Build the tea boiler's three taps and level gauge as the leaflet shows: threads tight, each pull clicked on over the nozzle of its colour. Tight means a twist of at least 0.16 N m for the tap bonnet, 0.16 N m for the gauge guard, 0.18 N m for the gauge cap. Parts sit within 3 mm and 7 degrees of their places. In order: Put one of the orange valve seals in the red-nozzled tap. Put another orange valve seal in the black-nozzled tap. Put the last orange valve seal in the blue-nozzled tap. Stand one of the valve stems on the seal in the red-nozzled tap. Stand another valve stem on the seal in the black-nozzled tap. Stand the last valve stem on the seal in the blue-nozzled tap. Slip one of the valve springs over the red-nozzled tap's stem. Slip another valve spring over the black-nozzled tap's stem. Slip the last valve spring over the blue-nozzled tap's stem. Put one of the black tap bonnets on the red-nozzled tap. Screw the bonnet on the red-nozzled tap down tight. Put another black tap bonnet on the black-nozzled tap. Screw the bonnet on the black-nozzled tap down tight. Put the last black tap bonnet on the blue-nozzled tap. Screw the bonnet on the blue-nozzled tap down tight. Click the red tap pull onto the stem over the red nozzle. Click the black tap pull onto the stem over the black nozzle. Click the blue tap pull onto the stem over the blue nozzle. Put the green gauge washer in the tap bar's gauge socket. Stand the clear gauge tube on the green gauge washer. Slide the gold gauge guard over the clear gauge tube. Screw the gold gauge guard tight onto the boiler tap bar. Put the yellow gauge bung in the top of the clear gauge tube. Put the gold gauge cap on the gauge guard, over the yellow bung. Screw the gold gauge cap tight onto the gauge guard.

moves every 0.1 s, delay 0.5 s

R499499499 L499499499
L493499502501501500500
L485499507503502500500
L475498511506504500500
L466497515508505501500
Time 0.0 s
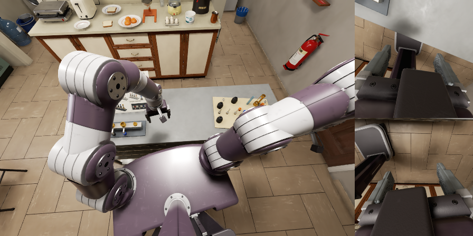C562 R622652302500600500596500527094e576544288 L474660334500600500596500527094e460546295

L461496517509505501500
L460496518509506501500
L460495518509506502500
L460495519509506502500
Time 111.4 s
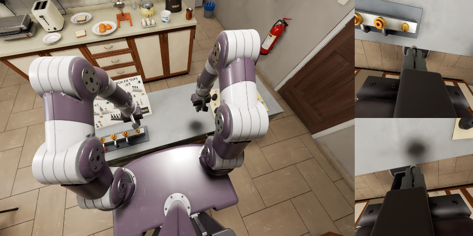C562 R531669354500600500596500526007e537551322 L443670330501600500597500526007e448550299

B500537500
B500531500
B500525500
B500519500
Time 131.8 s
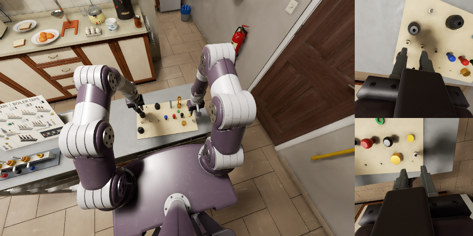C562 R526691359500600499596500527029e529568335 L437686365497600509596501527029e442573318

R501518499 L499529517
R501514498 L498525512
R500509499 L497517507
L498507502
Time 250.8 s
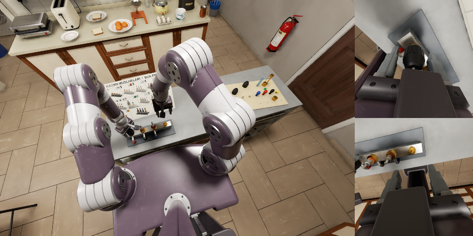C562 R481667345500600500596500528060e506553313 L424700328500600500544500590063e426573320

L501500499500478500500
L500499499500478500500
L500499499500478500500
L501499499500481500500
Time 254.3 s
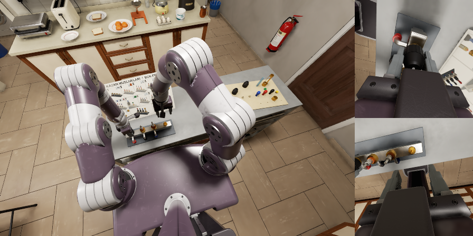C562 R481667345500600500596500528060e506553313 L424700329500600500459500591041e426573320

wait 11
L501499498500505500500
L501499498500517500500
L501499498500526500500
L501499498500530500500
L501499498500530500500
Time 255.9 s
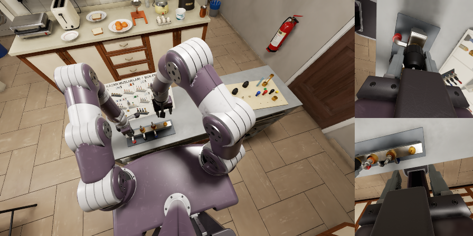C562 R481667345500600500596500528060e506553313 L424700329500600500459500591041e427573320

L500499498500530500497
L500499498500530500500
L501499498500530500500
L501499498500530500500
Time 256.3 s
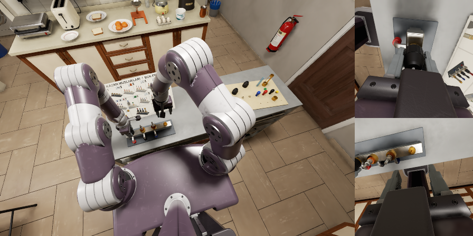C562 R481667345500600500596500528060e506553313 L424700328500600500486500599041e426573320

L501499498500526500500
L501499498500514500500
hold
hold
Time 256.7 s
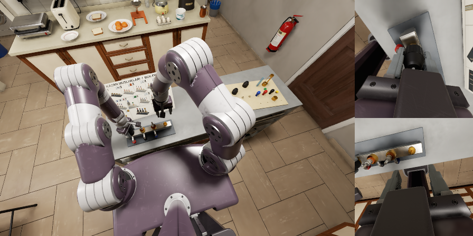C562 R480667345500600500596500528060e506553313 L424700328500600500532500595041e426573320

L501499498500499500522
hold
hold
hold
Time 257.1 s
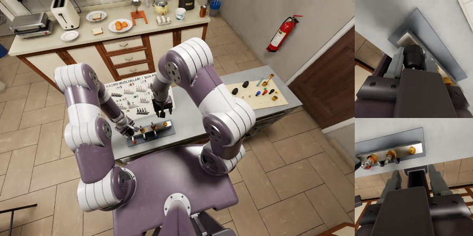C562 R481667344500600500596500528060e506553313 L424700328500600500559500581041e427573320

hold
hold
hold
hold
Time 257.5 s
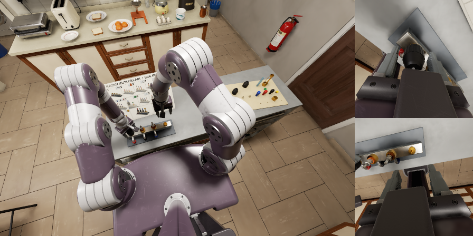C562 R481667344500600500596500528060e506553313 L424700328500600500558500581063e427573320

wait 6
L501499499500500500497
hold
hold
L501500498500500500497
hold
L500499499500500500497
L500499499
L501500498500500500497
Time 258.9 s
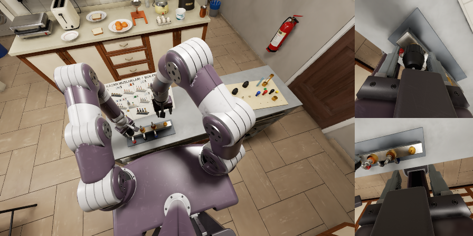C562 R481667345500600500596500528060e506553313 L424700328500600500558500581060e427573320

hold
L501499499500500500497
hold
L501499499500500500497
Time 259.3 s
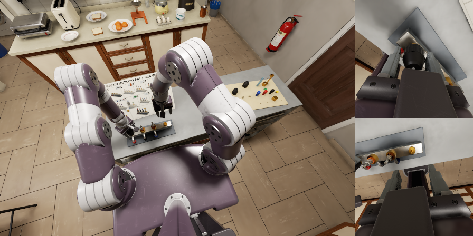C562 R481667345500600500596500528060e506553313 L424700328500600500558500581054e426573320

hold
L501500498500500500497
hold
L500499499500500501497
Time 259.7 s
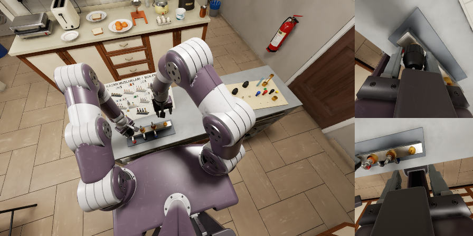C562 R481667345500600500596500528060e506553313 L424700328500600499558500581048e426573320

hold
L500499499500500500497
hold
L501499499
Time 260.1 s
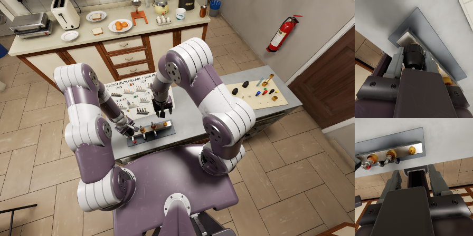C562 R481667345500600500596500528060e506553313 L424700328501600499558500581042e426573320

L501499499500500500497
hold
hold
hold
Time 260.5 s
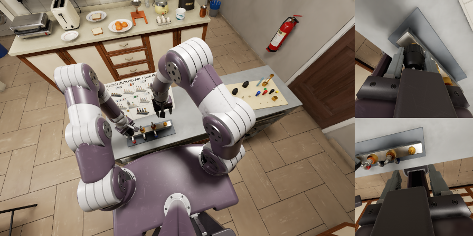C562 R481667345500600500596500528060e506552313 L424700328500600499558500581041e426573320

hold
hold
hold
hold
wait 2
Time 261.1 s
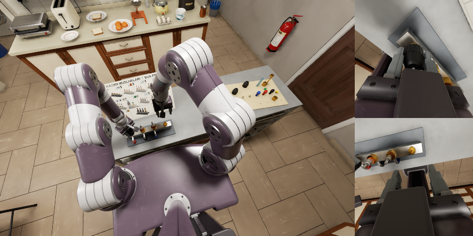C562 R481667344500600500596500528060e506553313 L424700328500600499558500581041e427573320

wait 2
L501499499500503500500
L501499499500508500500
L501499499500513500500
L501499499500515500500
L501499499500515500500
L501499499500515500500
L500499499500516500500
L500499500500516500500
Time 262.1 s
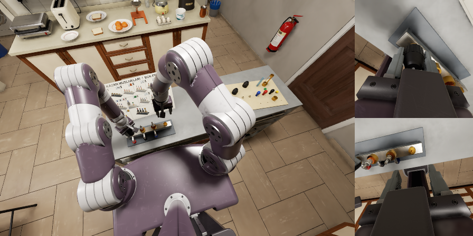C562 R481667344500600500596500528060e506553313 L424700328500600499565500576041e427573320

L500499500500515500500
L500499500500515500500
L500499500500515500500
L500499501500515500500
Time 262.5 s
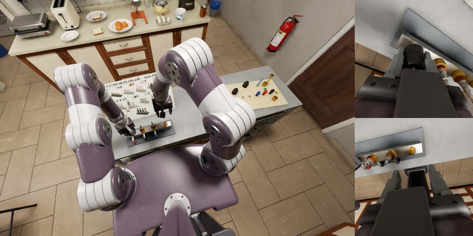C562 R481667344500600500596500528060e506552313 L424700328500600499581500559041e427573320

L500498501500515500500
L500498501500515500500
L500498501500515500500
L500498501500515500500
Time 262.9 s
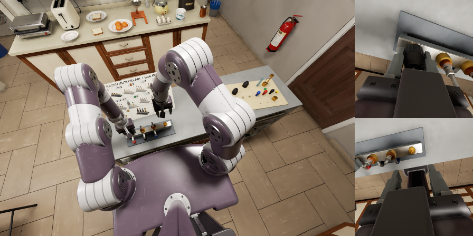C562 R481667344500600500596500528060e506552313 L424700328500600499592500538041e426573320

L500498501500515500500
L500498501501515500500
L500498501501513500500
hold
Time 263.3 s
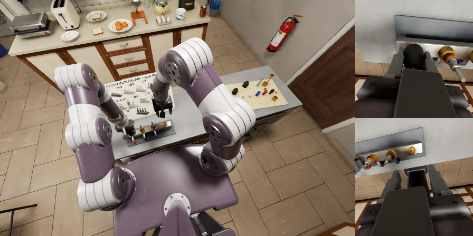C562 R481667345500600500596500528060e506553313 L424700328500600499599500516041e426573320

hold
L501498501501501500500
L501498501501513500500
L501498500500528500500
